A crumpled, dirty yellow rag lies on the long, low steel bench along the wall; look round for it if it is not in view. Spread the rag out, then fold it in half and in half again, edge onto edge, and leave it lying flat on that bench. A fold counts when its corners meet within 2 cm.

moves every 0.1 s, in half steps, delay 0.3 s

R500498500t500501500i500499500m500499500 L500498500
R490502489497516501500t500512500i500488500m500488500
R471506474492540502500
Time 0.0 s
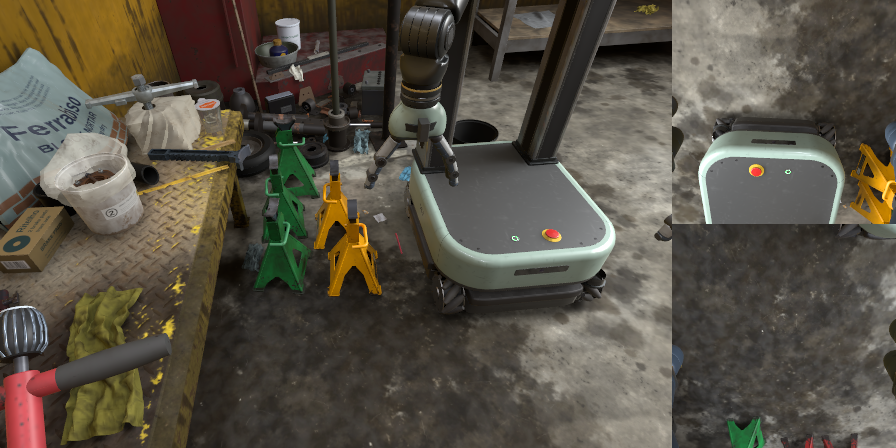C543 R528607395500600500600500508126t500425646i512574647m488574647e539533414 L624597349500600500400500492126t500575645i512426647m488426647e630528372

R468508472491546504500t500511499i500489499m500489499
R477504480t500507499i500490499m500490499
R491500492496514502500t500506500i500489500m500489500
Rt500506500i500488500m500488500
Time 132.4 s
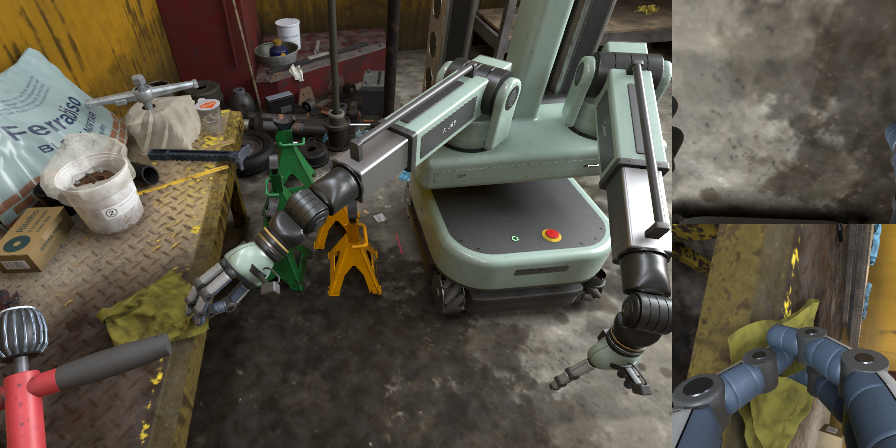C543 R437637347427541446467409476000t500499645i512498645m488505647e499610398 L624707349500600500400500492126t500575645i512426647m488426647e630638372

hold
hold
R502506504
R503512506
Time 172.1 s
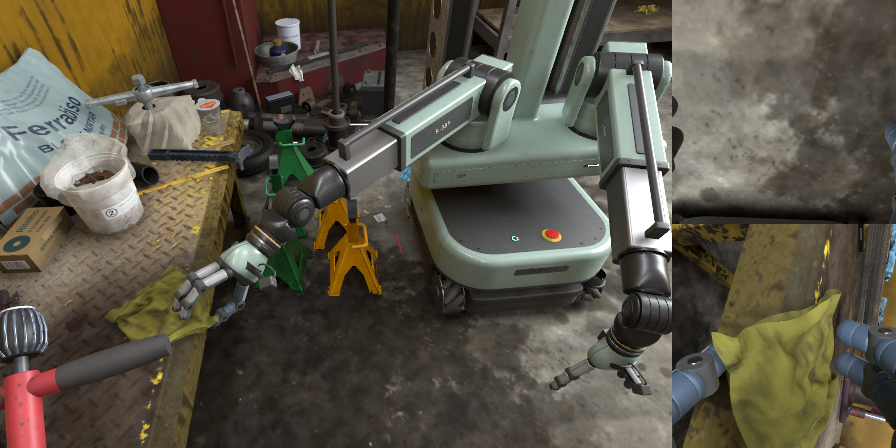C543 R435642351434544439467410471066t500458645i512541647m488541647e494613404 L624707349500600500400500492126t500575645i512426647m488426647e630638372

R504494500t500505500i500495500m500495500
R509488501
R512486500t500505500i500495500m500495500
R513484501t500505500i500495500m500495500
R511484502t500505500i500495500m500495500
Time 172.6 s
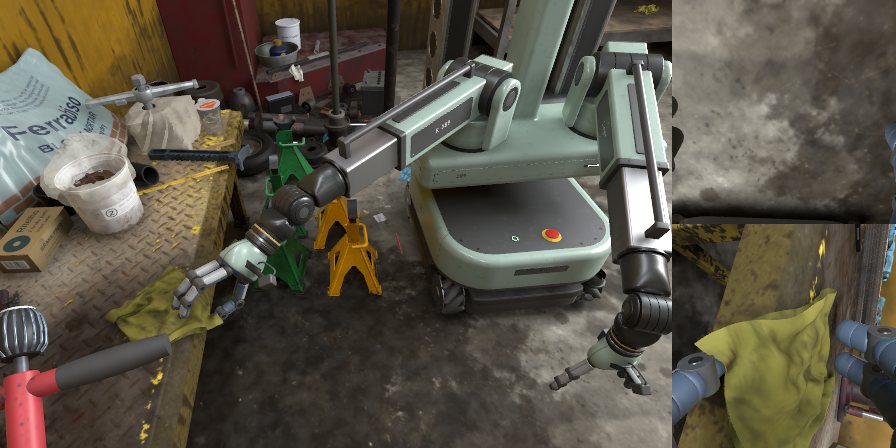C543 R435641351434544439467410471062t500460645i512539647m488539647e494612404 L624707349500600500400500492126t500575645i512426647m488426647e630638372

R510484503t500505500i500495500m500495500
R508486502t500505500i500495500m500495500
R505490503t500505500i500495500m500495500
R505494503t500505500i500495500m500495500
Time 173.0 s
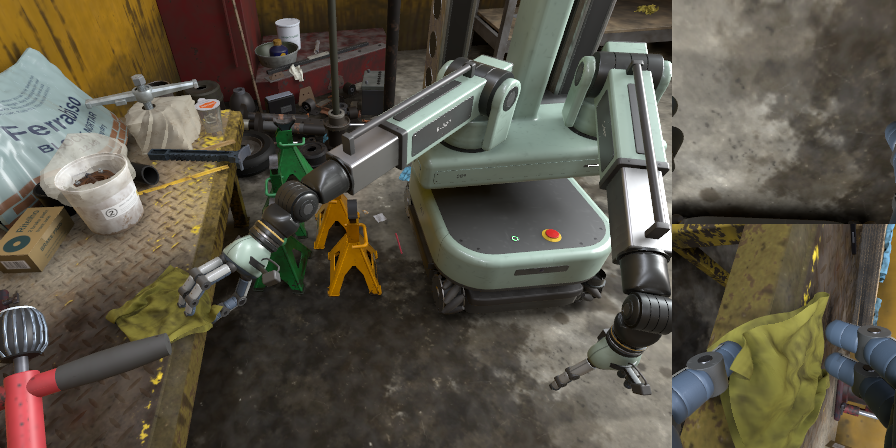C543 R437639351434544439467410471050t500466646i512533647m488534647e496611405 L624707349500600500400500492126t500575645i512426647m488426647e630638372

Rt500505500i500495500m500495500
R503500502t500505500i500495500m500495500
R503502502t500505500i500495500m500495500
R503504502t500505500i500495500m500495500
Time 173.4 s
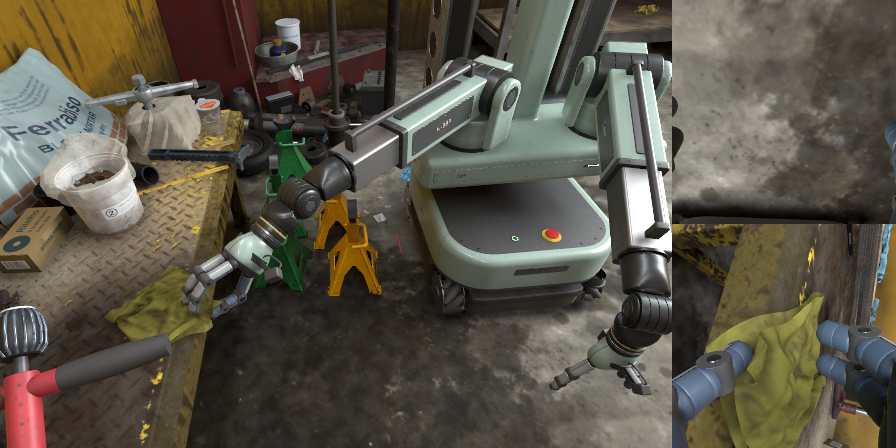C543 R438638351434544439467410471039t500472646i512528647m488528647e497609405 L624707349500600500400500492126t500575645i512426647m488426647e630638372

R503506502t500505500i500495500m500495500
R503506502t500505500i500495500m500495500
R502506504t500505500i500495500m500495500
R502504504t500505500i500495500m500495500
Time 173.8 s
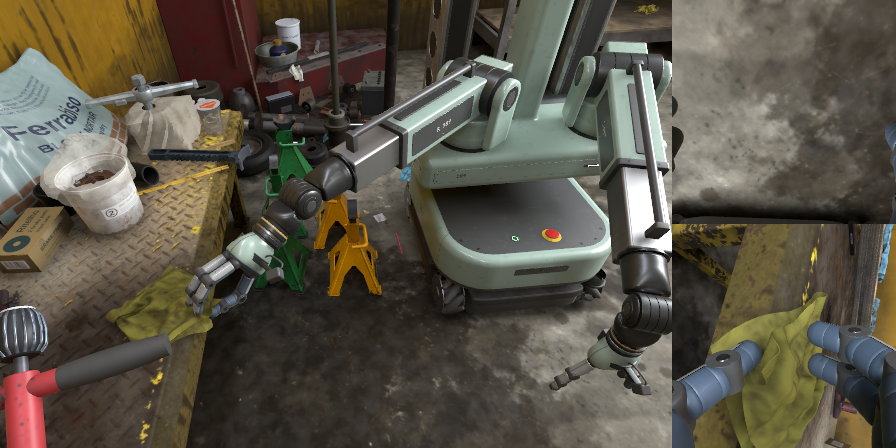C543 R438639352434544439467410471028t500478646i512522647m488522647e497610406 L624707349500600500400500492126t500575645i512426647m488426647e630638372

R502504504t500505500i500495500m500495500
R503504502t500505500i500495500m500495500
R503504502t500505500i500495500m500494500
R502502504t500505500i500494500m500494500
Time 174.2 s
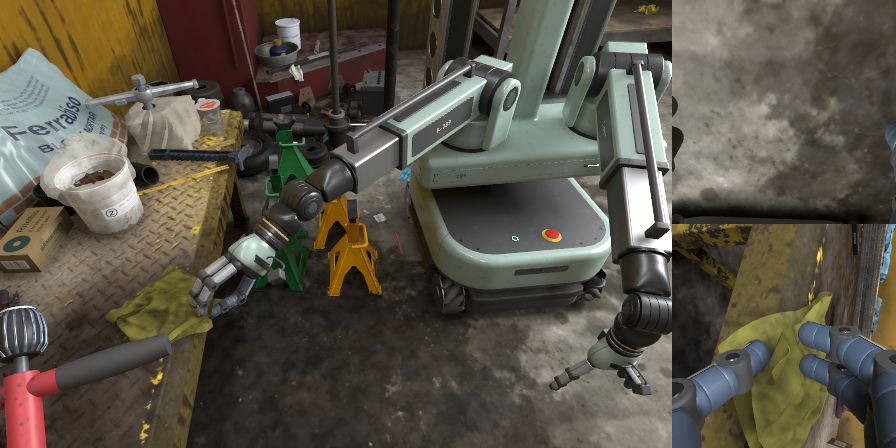C543 R438640352434544439467410471016t500483646i512516647m488517647e498611406 L624707349500600500400500492126t500575645i512426647m488426647e630638372

R502500504t500505500i500494500m500494500
Rt500505500i500494500m500494500
R501500503t500505500i500494500m500494500
R500500504t500505500i500494500m500494500
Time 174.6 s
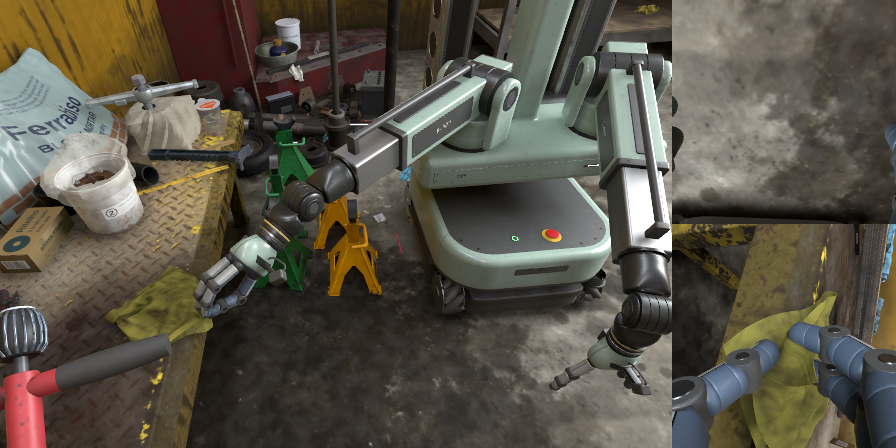C543 R439641353434544439467410471004t500489646i512510647m488510647e498612406 L624707349500600500400500492126t500575645i512426647m488426647e630638372

R500500504t500505500i500494500m500494500
R501500503t500503499i500497499m500497499
Rt500507497i500494497m500493497
Rt500511495i500491496m500490496
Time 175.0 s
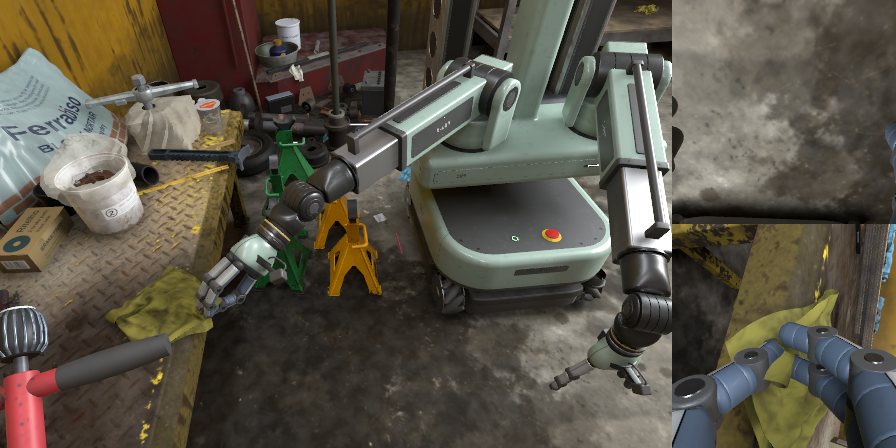C543 R439641353434544439468410471000t500493646i512505648m488506648e498612407 L624707349500600500400500492126t500575645i512426647m488426647e630638372

Rt500512495i500491496m500489496
hold
Rm500490495
hold
hold
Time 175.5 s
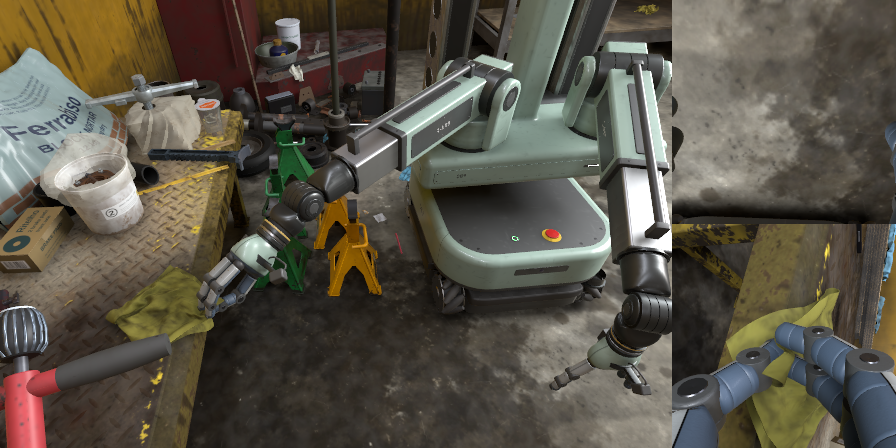C543 R439641354434544439467410471000t500495646i512503647m488504648e498612407 L624707349500600500400500492126t500575645i512426647m488426647e630638372

hold
hold
hold
hold
Rm500491496
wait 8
R500502500t500507496i500496498m500495497
R500504500t500491499i500511500m500510499
R502506501t500479500i500527500m500526500
R502506501t500473500i500532500m500532500
R503506502t500474500i500525500m500526500
R503506502i500514499m500514499
R503504502
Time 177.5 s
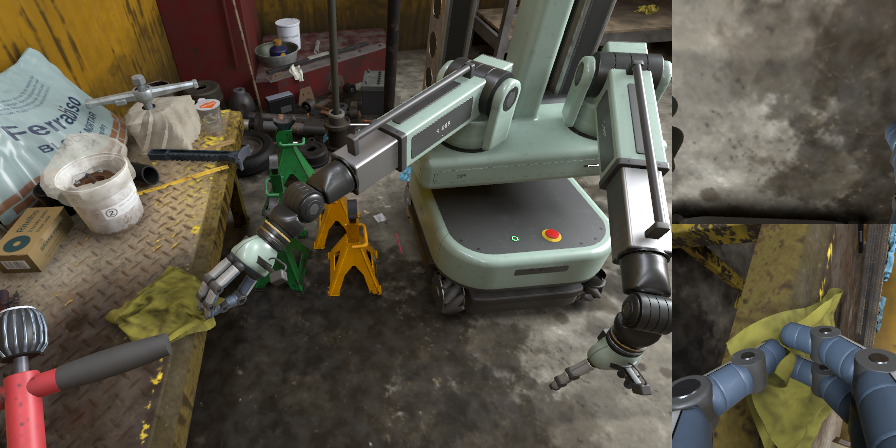C543 R439642354434544439467410471006t500488646i512511647m488511647e498613407 L624707349500600500400500492126t500575645i512426647m488426647e630638372

R503504502
R503504502
R502506504
hold
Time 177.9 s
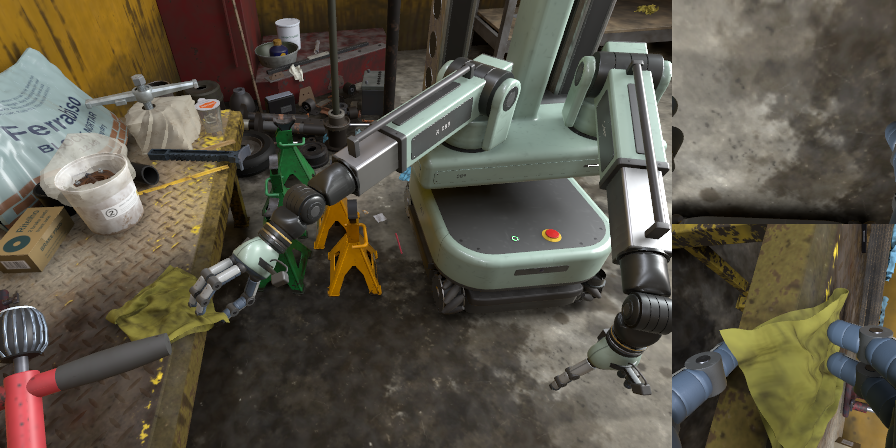C543 R439644354434544439468410471056t500463646i512536647m488536647e498614408 L624707349500600500400500492126t500575645i512426647m488426647e630638372

R501504503
R502504504
R501504505
R500502507
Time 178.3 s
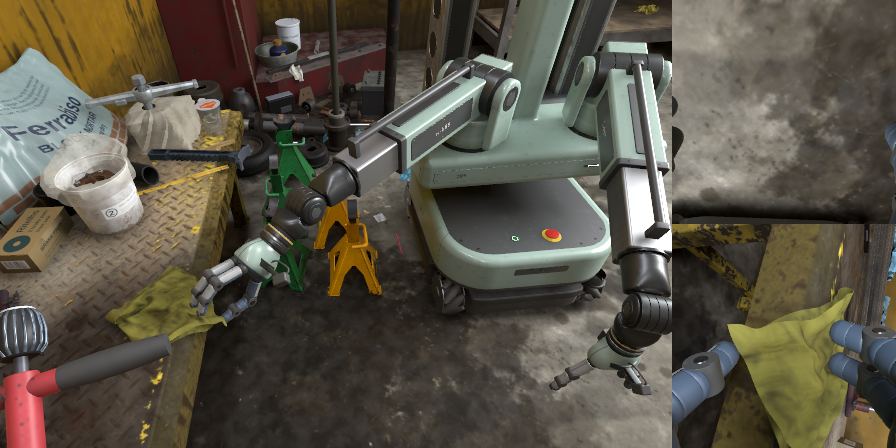C543 R440645354434544439467410471057t500462646i512537646m488537647e499615408 L624707349500600500400500492126t500575645i512426647m488426647e630638372

R498502511
R496500514
R493500517
R489496519
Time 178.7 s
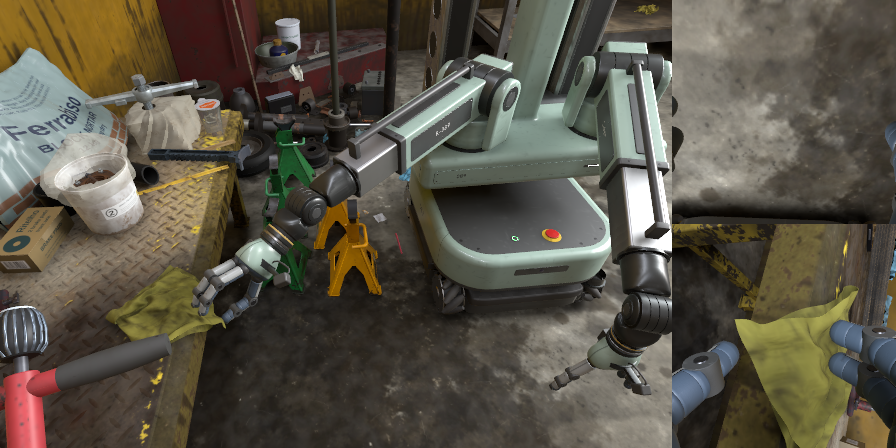C543 R440646355434544439467410471058t500462646i512537646m488537647e499616409 L624707349500600500400500492126t500575645i512426647m488426647e630638372

R484494519
R479490516
R477486512
R477486507
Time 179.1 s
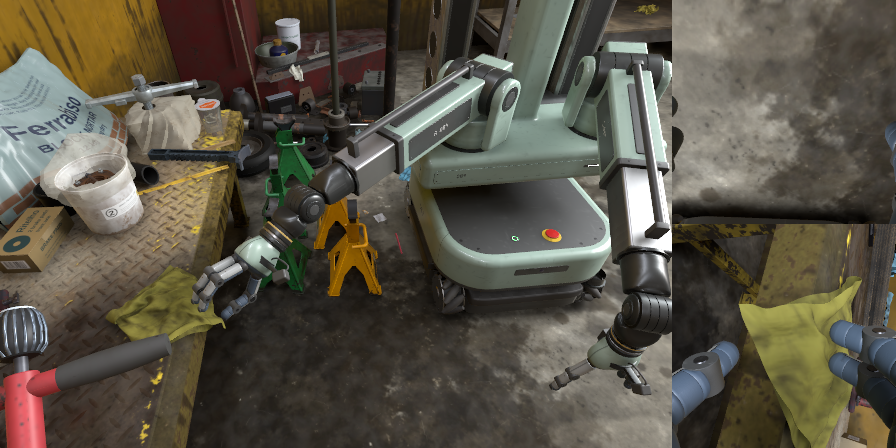C543 R439646358434544439467410471058t500462646i512537646m488537647e498616411 L624707349500600500400500492126t500575645i512426647m488426647e630638372

R478486506
R485490503
hold
hold
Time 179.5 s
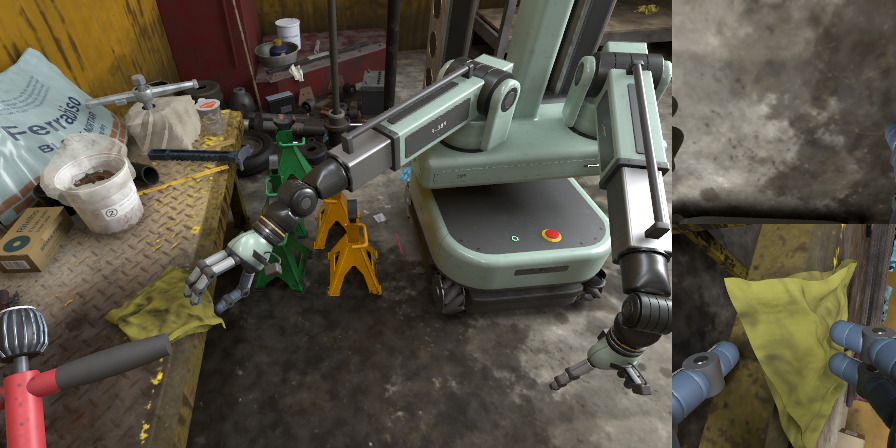C543 R435645360434544439467410471058t500462646i512537646m488537647e495615412 L624707349500600500400500492126t500575645i512426647m488426647e630638372

R500496500
hold
hold
R500502493t500495500i500505500m500505500
R498506483
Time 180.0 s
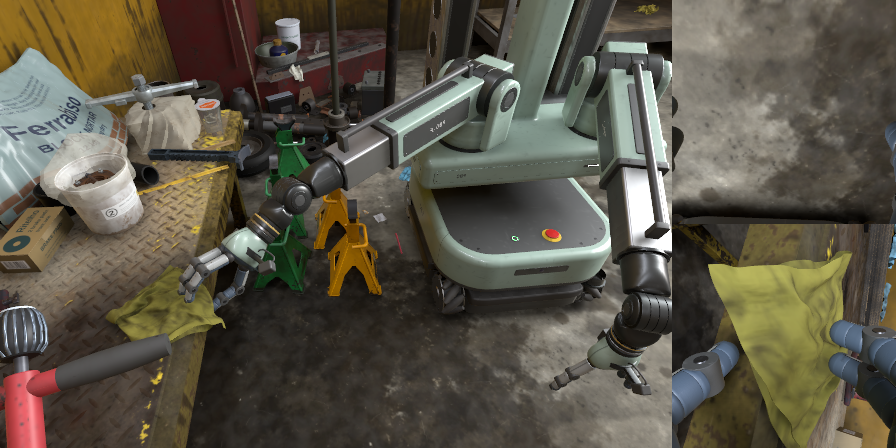C543 R433644360434544439467410471058t500462646i512537646m488537647e493614413 L624707349500600500400500492126t500575645i512426647m488426647e630638372

R500512472i500505500
R500514465
R502514462
R502510462
R502498469
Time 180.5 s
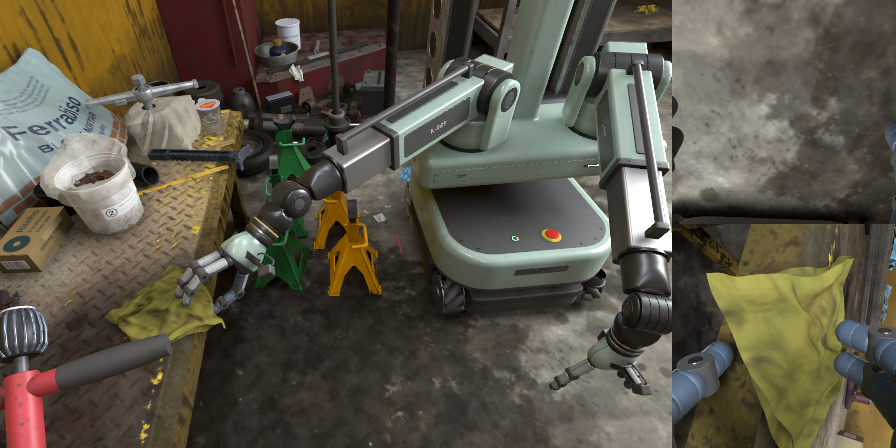C543 R433645358434544439467410471066t500458646i512541646m488541647e493615410 L624707349500600500400500492126t500575645i512426647m488426647e630638372

R503484479
R502474489
R503470495
R505468499
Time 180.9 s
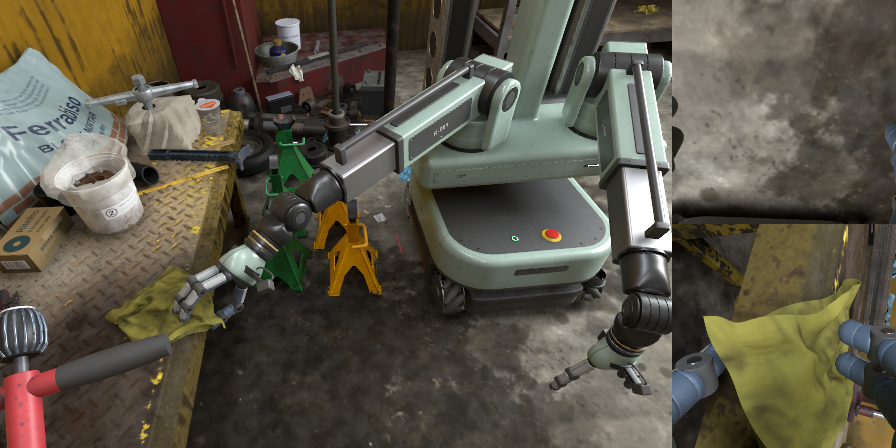C543 R433647352434544439467410471067t500457646i512542646m488541647e492617405 L624707349500600500400500492126t500575645i512426647m488426647e630638372

R507466500
R512468500
R513472501
R512480500
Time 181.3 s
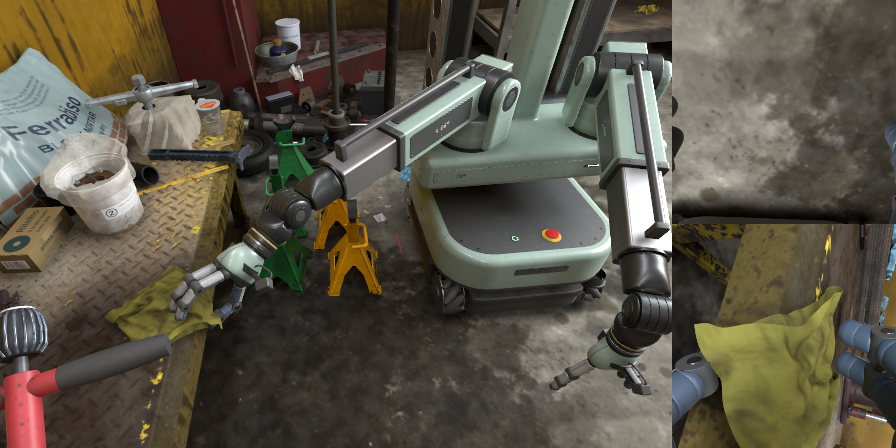C543 R433643350434544439467410471067t500457646i512542646m488541647e493613404 L624707349500600500400500492126t500575645i512426647m488426647e630638372

hold
R503494499
hold
hold
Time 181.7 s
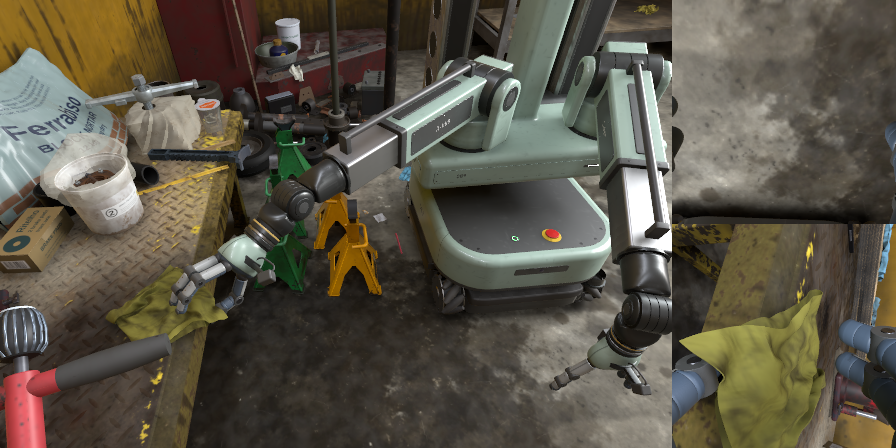C543 R435638351434544439467410471067t500457646i512542646m488541647e494609404 L624707349500600500400500492126t500575645i512426647m488426647e630638372

hold
R503496502t500502500i500498500m500498500
R506494501t500505500i500495500m500495500
R508494502
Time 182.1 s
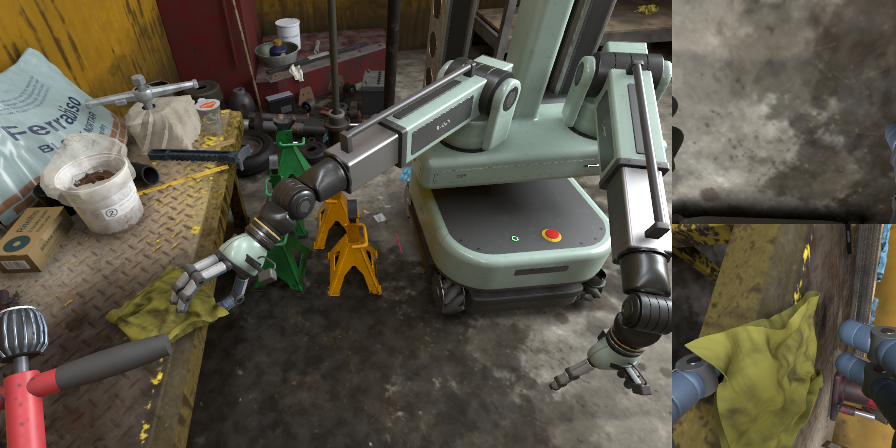C543 R435638350434544439467410471067t500457646i512542646m488541647e495609404 L624707349500600500400500492126t500575645i512426647m488426647e630638372

R508494502t500505500i500495500m500495500
R507496504t500505500i500495500m500495500
Rt500505500i500495500m500495500
R505498503t500505500i500495500m500495500
